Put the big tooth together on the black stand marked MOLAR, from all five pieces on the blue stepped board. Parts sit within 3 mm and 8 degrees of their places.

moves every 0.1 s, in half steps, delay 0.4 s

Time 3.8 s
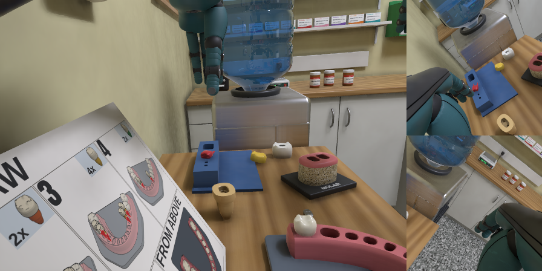C517 R612495395500600500507500600096t515488623i521606624m504606625r487607622e650487300 L506510351500600500493500400096t515512623i521394624m504394625r487393622e464495253

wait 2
Li501500500r500511501
Li502500500m501500500r500542494
Lm502500500r502563467
Li502500500r503551448
Lr503524456
Lr501504478
Lr500501493
Lt500499500i500501500m500501500r500499495
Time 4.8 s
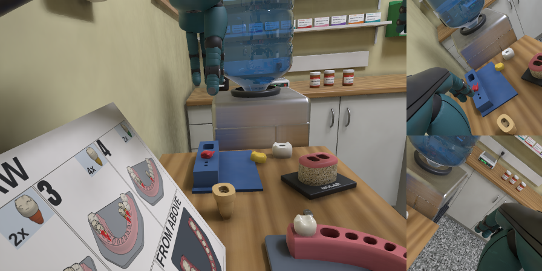C517 R612495395500600500507500600096t515488623i521606624m504606625r487607622e650487300 L506510351500600500493500400096t515512623i523395624m505394625r488437614e464495253

L501508506t500488501i500513501m500512500r500499497
L504518516500498500500i500508501
L507532527500494500500t500493501i500506500m500511500
L508546537500492500500t500496500i500503500
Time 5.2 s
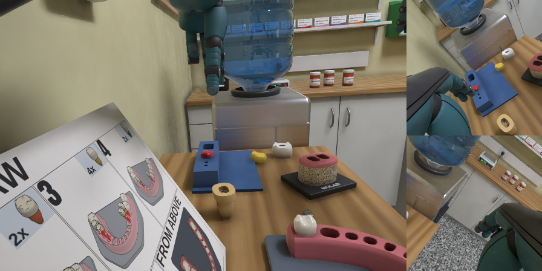C517 R612495395500600500507500600096t515488623i521606624m504606625r487607622e650487300 L506510351500600500493500400096t515512623i524395624m506394625r490461569e464495253

L509558543500490500500t500493501i500505500r500500499
L511568543500490500500t500499500i500501500r500500499
L509574541500490500500t500494501i500503501m500503500
L504578536502488500500t500502500i500499500m501500500r500500501
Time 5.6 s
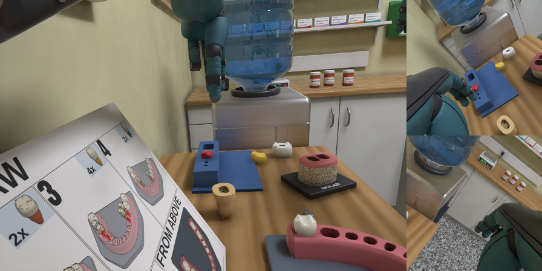C517 R612495395500600500507500600096t515488623i521606624m504606625r487607622e650487300 L507514354500600500495500400081t515501624i524404625m506406625r490460566e465496254

L503580530502488500500i500501500r500500501
L503582524500488500500t500503499i500499499
L504574518500488500500m500499500
L503564510502490500500
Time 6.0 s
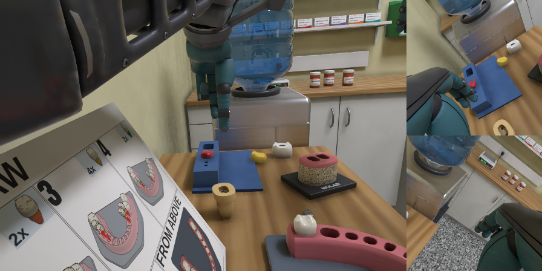C517 R612495395500600500507500600096t515488623i521606624m504606625r487607622e650487300 L508528364500600499502499400075t515498625i524407626m506408625r490460565e471499259

L500550504502494500500
L498538502500496500500
L498522502500496500500
L500510500
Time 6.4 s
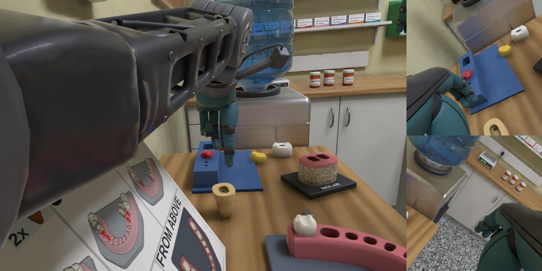C517 R612495395500600500507500600096t515488623i521606624m504606625r487607622e650487300 L509545369500600499511499401076t515499624i524408625m507408625r490460566e478502261

hold
L500500500
hold
L500502502
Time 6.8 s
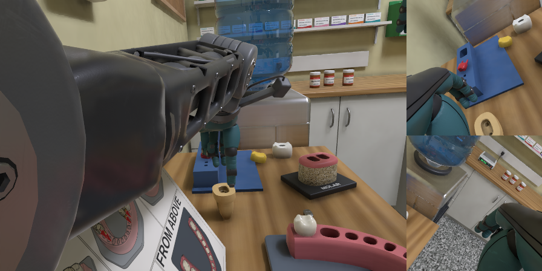C517 R612495395500600500507500600096t515488623i521606624m504606625r487607622e650487300 L509554370500600500515499401076t515499624i524408625m507408625r490460566e481502260

L497508506
L495516511
L495522513
L497528510
L499534506
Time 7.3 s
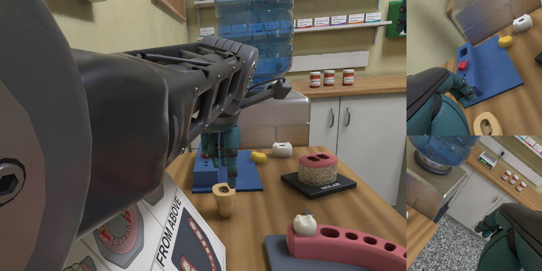C517 R612495395500600500507500600096t515488623i521606624m504606625r487607622e650487300 L509554370500600500516500401076t515499624i524408625m507408625r490460566e481502260

L498532502
L500526502
L500520504
L500516504
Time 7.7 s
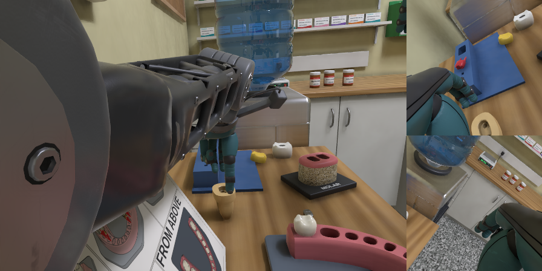C517 R612495395500600500507500600096t515488623i521606624m504606625r487607622e650487300 L508559372500600500516500401076t515499624i524407625m507408625r490460566e482503263

L498510502
hold
hold
Lt500498500i500503500m500501500
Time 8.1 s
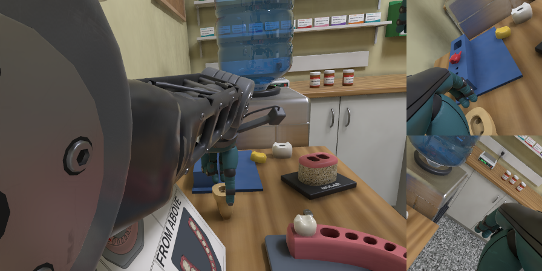C517 R612495395500600500507500600096t515488623i521606624m504606625r487607622e650487300 L508565373500600500516499401076t515499624i524407625m507408625r490460566e483503264

L500500498t500494500i500507500m500505500
L498500496t500494500
Lt500494500i500506500m500505500
L500500500t500495500i500506500m500505500
Lt500495500i500506500m500505500
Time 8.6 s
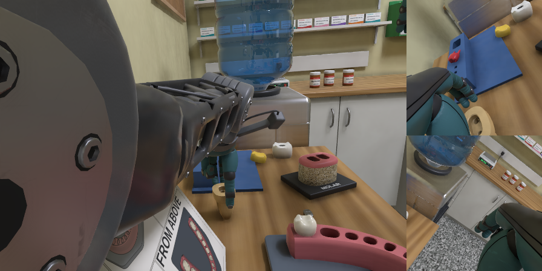C517 R612495395500600500507500600096t515488623i521606624m504606625r487607622e650487300 L508566373500600500516500401076t515499624i524408625m507408625r490460566e483503264

Lt500495500i500506500m500505500
Lt500496500i500505500m500505500
Lt500496500i500505500m500505500
Lt500501500i500499500m500505500
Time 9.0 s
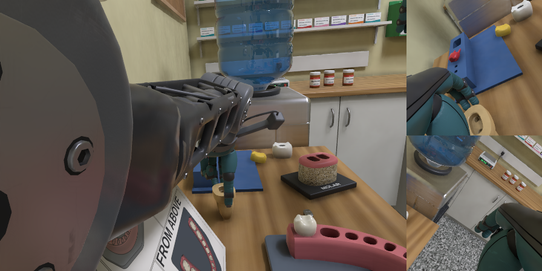C517 R612495395500600500507500600096t515488623i521606624m504606625r487607622e650487300 L508566373500600500516500401061t515492624i524416625m507414625r490460566e483503263

Lm500505500
Lt500497500i500502500m500501499
Lt500488499i499506500m500503499r500500498
Lt501481498i499509499m500506498r500500497
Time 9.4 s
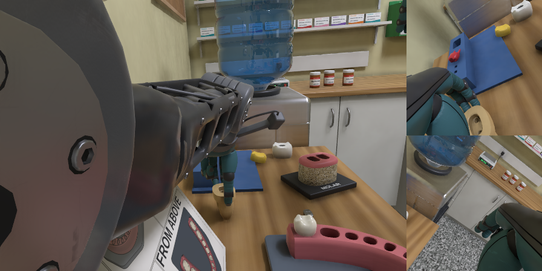C517 R612495395500600500507500600096t515488623i521606624m504606625r487607622e650487300 L508566373500600500516500401052t515488624i524422625m506420625r490460566e483503263

Lt501481498i499508499m500508498
L500498500i499510499m499509498r500500497
L500486500r500500497
L502472502t501482497
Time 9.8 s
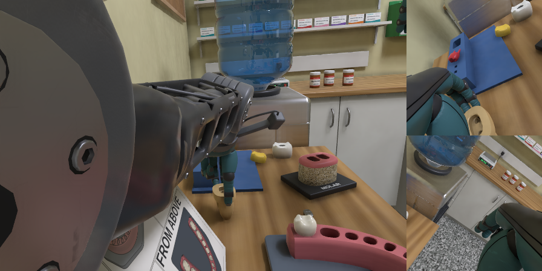C517 R612495395500600500507500600096t515488623i521606624m504606625r487607622e650487300 L508566373500600500516500401050t515487624i524422625m507422625r490460565e483503263

L511458507m500509498r500500497
L519450510500502500500
L534448516500512500500
L542450519500524500500r500499497e485496532
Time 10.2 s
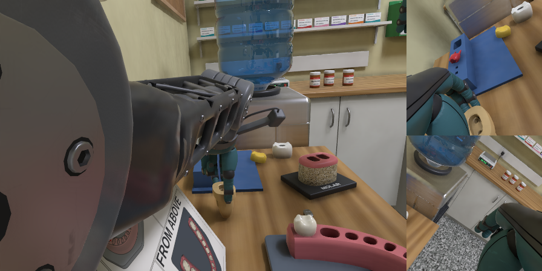C517 R612495395500600500507500600096t515488623i521606624m504606625r487607622e650487300 L508564373500600500516500401049t515486624i523423625m506422625r490460561e483503263

L545456521500530500500e478494537
L542466519500532500500
L542474517500532500500r500499499
L540478518500532500500
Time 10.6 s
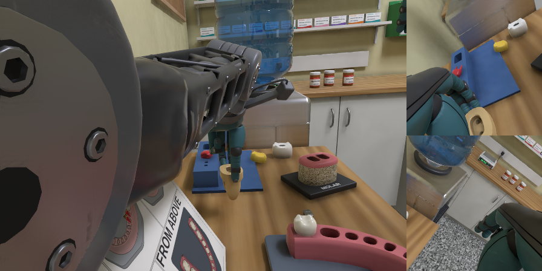C517 R612495395500600500507500600096t515488623i521606624m504606625r487607622e650487300 L515552376500600500507500400049t515486624i523423626m506422625r490459558e482503267

L538480518500532500500
L538484518500532498500
L538488518500532498500
L538488518500534500500
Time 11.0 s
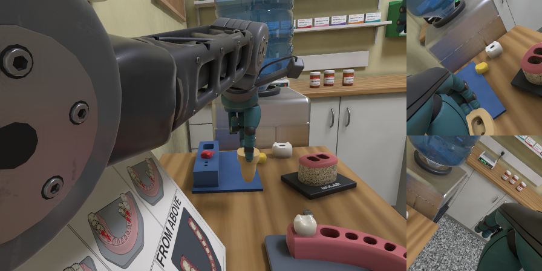C517 R612495395500600500507500600096t515488623i521606624m504606625r487607622e650487300 L523547379500600500486500401049t515486624i523423626m506422625r490458556e479502273

L538488518500534500500
L540490518500532498500
L538492518500532498500
L538492518500532500500
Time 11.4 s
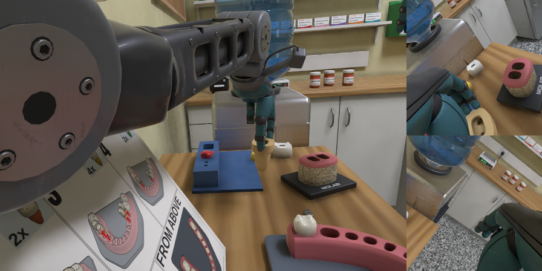C517 R612495395500600500507500600096t515488623i521606624m504606625r487607622e650487300 L531544383500600500462500407049t515486624i523423626m506422625r490458556e477500282

L536494516500532500500
L538496516500532500500
L536496516500532498500
L538496518500532498500
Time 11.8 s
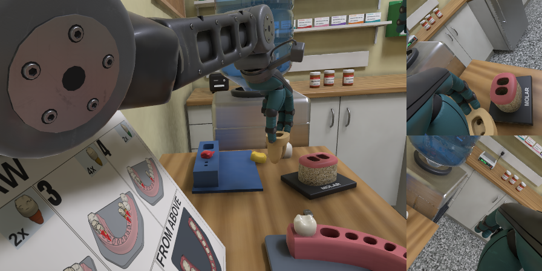C517 R612495395500600500507500600096t515488623i521606624m504606625r487607622e650487300 L540542387500600500440500420049t515486624i523423626m506422625r490458556e477497291

L538498518500532500500
L540500518500532500500
L542502519500532500500
L544506519500532500500
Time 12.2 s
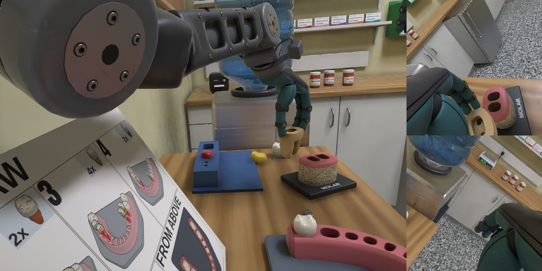C517 R612495395500600500507500600096t515488623i521606624m504606625r487607622e650487300 L548541391500600500423500436049t515486624i523423626m506422625r490458556e479494300

L544510517500528500500
L540514516500520500500
L530516513500510500500
L519514508500504500500
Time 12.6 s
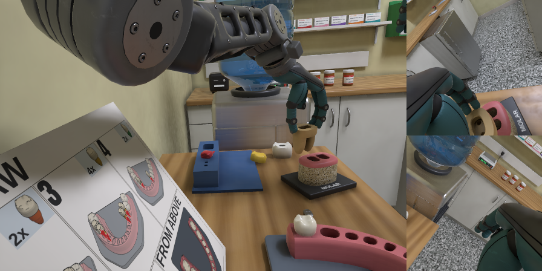C517 R612495395500600500507500600096t515488623i521606624m504606625r487607622e650487300 L558542395500600500408500460049t515486624i523423626m506422625r490458556e488489312

L510510503
hold
hold
hold
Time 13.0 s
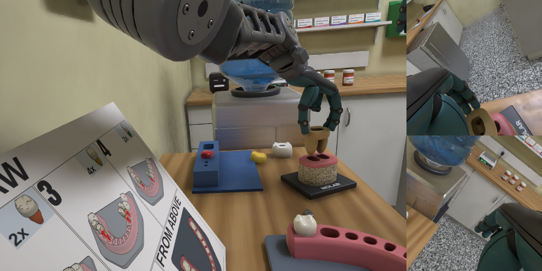C517 R612495395500600500507500600096t515488623i521606624m504606625r487607622e650487300 L564545398500600500405499469049t515486624i523423626m506422625r490458556e494486317

hold
L500500502500500496500
L500502504497500494500
L500504504
L500506502498500498500t500482497r500499499
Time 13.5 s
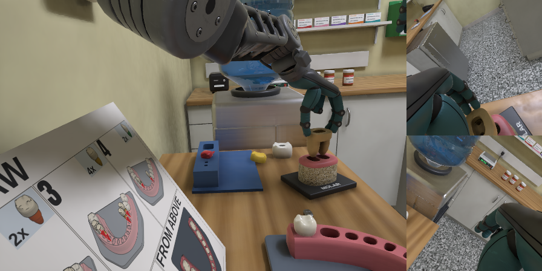C517 R612495395500600500507500600096t515488623i521606624m504606625r487607622e650487300 L565545398500600500405500469049t515486624i523423626m506422625r490458556e496486318

L500510500
L500512500
L500512500
L500510500
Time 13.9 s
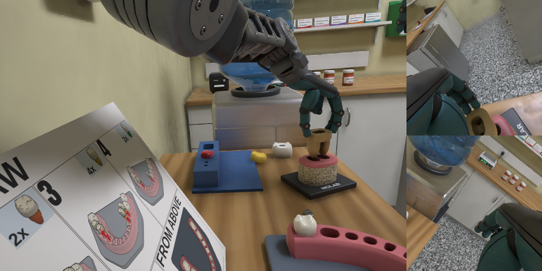C517 R612495395500600500507500600096t515488623i521606624m504606625r487607622e650487300 L566546398502600498405502469049t515486624i523423626m506422625r490458556e497485318

L500512500
L500512500
L502510500
L502510500
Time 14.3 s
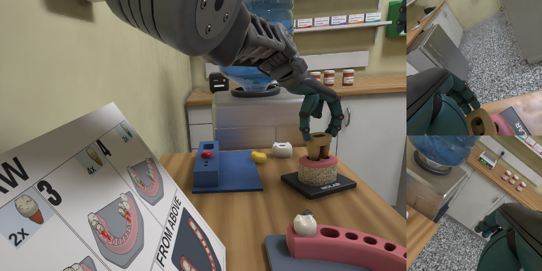C517 R612495395500600500507500600096t515488623i521606624m504606625r487607622e650487300 L566549398503600498405502469049t514486624i523423626m506422625r490457555e498485318

L500512500
L500512502m500508499
L500510502
L500510500
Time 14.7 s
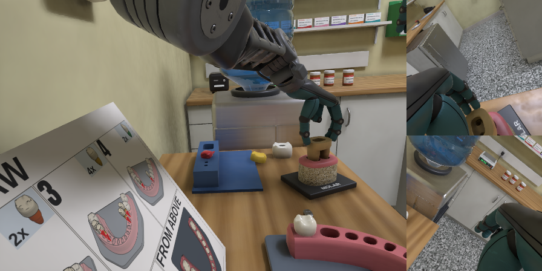C517 R612495395500600500507500600096t515488623i521606624m504606625r487607622e650487300 L566551398503600498405502469049t514486624i523423626m506422625r490457555e499485318

L500512500
L502512498
L502508500
L500508500
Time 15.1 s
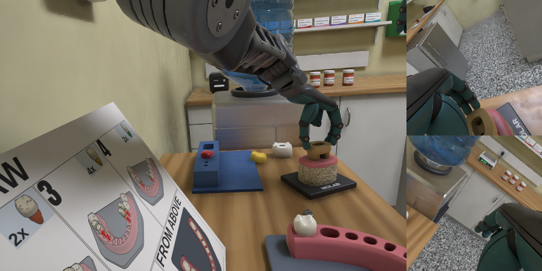C517 R612495395500600500507500600096t515488623i521606624m504606625r487607622e650487300 L566554398503600498405502469049t514487624i523423626m506422626r490457555e500485318

L500508502
L500508500
hold
L500504500
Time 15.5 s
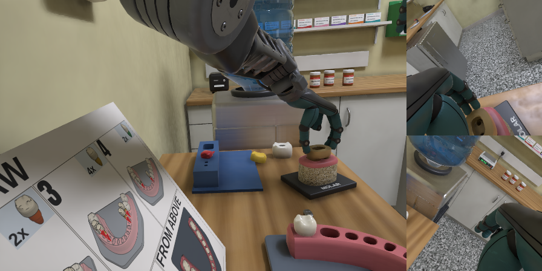C517 R612495395500600500507500600096t515488623i521606624m504606625r487607622e650487300 L566556398503600498405502469049t514487624i523423626m506422626r490457555e501485318

hold
L500500500
hold
hold
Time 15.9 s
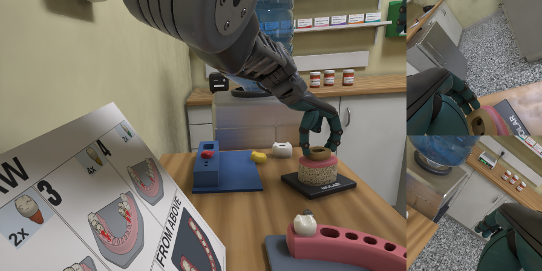C517 R612495395500600500507500600096t515488623i521606624m504606625r487607622e650487300 L566557398503600498405502469049t514487624i523423626m506423626r490457555e502485318

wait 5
L500502500t502481497i500509498
L500504500
hold
L500506500
L500508500
L498508500
L498510500
hold
hold
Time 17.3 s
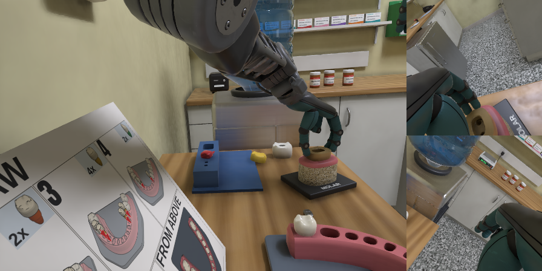C517 R612495395500600500507500600096t515488623i521606624m504606625r487607622e650487300 L566557398503600498405502469049t515487624i524423625m507423625r490457555e502485319

L498510498t499481498m499507499
L498512498
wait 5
L498506498t499487499i499505500m500504500
L498502498t500497500i500501500m500501500
L498500498t500502500i500499500m500499500
Lt500504500i500497500m500497500
L500500500t500506500i500493500m500492500r500501501
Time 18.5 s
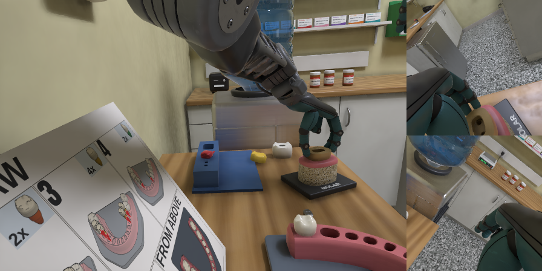C517 R612495395500600500507500600096t515488623i521606624m504606625r487607622e650487300 L566558399503600498405502469049t516488624i524424625m506423625r490457555e502485319

L500498500t500509500i500487500m500487499r500502505
L500494500t500505500i500491500m500491499r500503506
L498492500t499502500r500502507
L500484500i499500500r500501506
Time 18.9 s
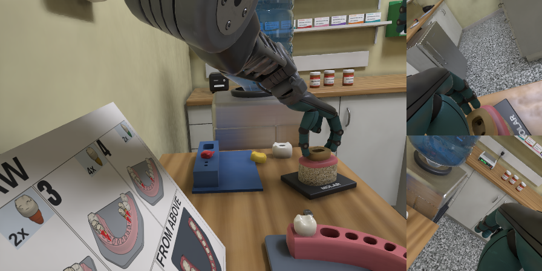C517 R612495395500600500507500600096t515488623i521606624m504606625r487607622e650487300 L566557398503600498405502469053t516490624i524422625m506421626r490457555e502485319

L500476500
L500466500
L500464498r500500501
L500478498
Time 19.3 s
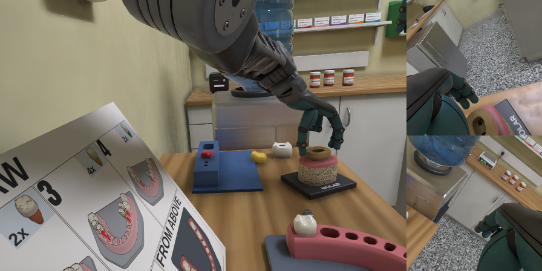C517 R612495395500600500507500600096t515488623i521606624m504606625r487607622e650487300 L565556398503600498405502469071t515496624i524411625m506410625r490460562e501485318

L500492500
hold
hold
hold
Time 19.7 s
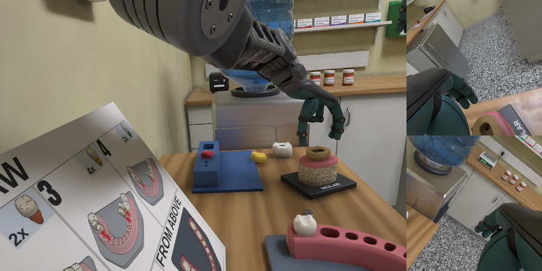C517 R612495395500600500507500600096t515488623i521606624m504606625r487607622e650487300 L565550398503600498405502469071t515496624i524411625m506410625r490460565e498485318

Lt500501500i499497500m500506499
Lt500506501i497492501m499525490
Lt500512499i494490500m499539473
Lt500514498i493488498m500537458
Li495492498m502521465
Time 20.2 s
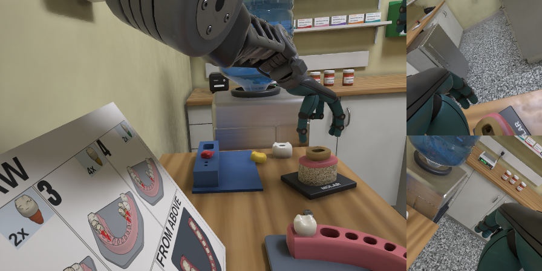C517 R612495395500600500507500600096t515488623i521606624m504606625r487607622e650487300 L565549398503600498405502469071t515496624i524411625m506410625r490460566e498485318

Lm502507481
Lm500502493
Lm500500495
Lm500500495
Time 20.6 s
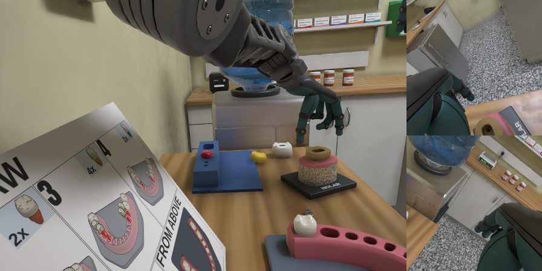C517 R612495395500600500507500600096t515488623i521606624m504606625r487607622e650487300 L565549398503600498405502469067t515507624i518400625m505450598r490460566e498485318

hold
Lm500500499
hold
hold
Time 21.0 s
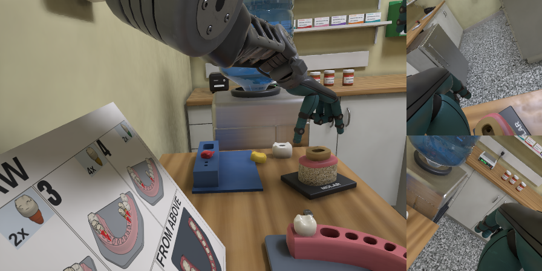C517 R612495395500600500507500600096t515488623i521606624m504606625r487607622e650487300 L565549398503600498405502469071t515512623i515395624m506457576r490460566e498485318

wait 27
L498498500500494498500t500483502i499516502
L494494501500486496500t500482502
L488490501499480494500i500514501
L484488502499474492500t500489500i500510500
L478486502499470490500t500490500i500510500
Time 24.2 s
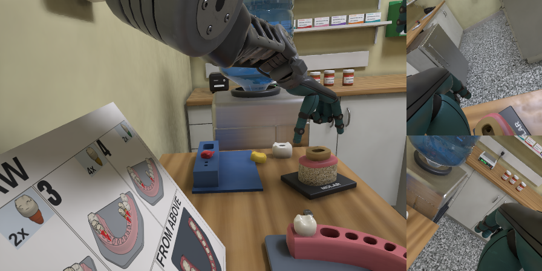C517 R612495395500600500507500600096t515488623i521606624m504606625r487607622e650487300 L565549398503600498405502468066t515509623i515398625m506457574r490460566e498486317

L474484501499466488500t500495500
L470484503499466488500t500496500
L468488506499466488500t500499500
L464490506499466490500t501492499i501507499m500500498r500500499
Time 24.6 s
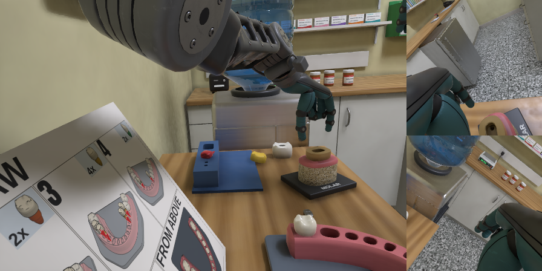C517 R612495395500600500507500600096t515488623i521606624m504606625r487607622e650487300 L563546399508600498412506453041t515492625i515415626m506457574r490460566e494488314

L462490504501464490500t500500499i500503500m499500500r500500501
L458492505501464488500t500501500i500499500m500500501
L458494507499466488500t500503500m500500501r500500501
L458494507499466490500
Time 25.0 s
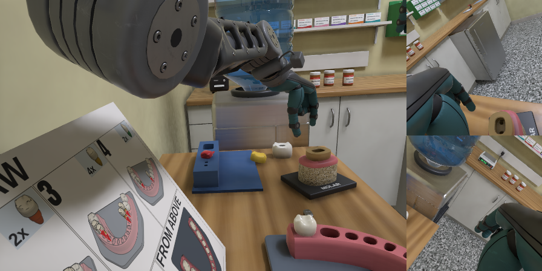C517 R612495395500600500507500600096t515488623i521606624m504606625r487607622e650487300 L556543400518598501430513430031t515485625i515422626m506456574r490460566e488493305

L458494507499466490500
L456496505499466488500
L455498507499466488500
L453500507499464490500
